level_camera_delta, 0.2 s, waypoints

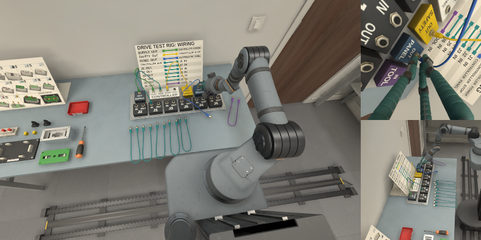R 134 830 708, -39 69 60, -92 -35 -19, 17. Base. Head -8 62. Camera 907, 0 88 47, 100 0 0

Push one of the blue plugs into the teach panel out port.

R501502498492500495483 B500500500 E499500
